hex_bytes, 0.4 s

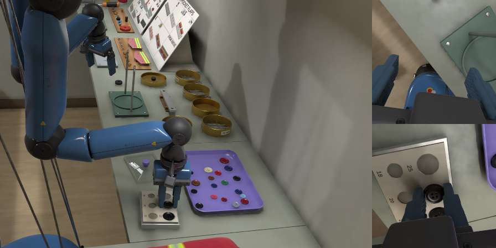R 53 832 1021, 0 100 0, 99 0 12, 27. L -229 749 1670, 14 97 22, 85 0 -53, 94. Base. Camera 870, 6 50 87, 99 -12 0

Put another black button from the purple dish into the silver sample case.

7FA7F6812800800800BE6800800800800800800000800800800
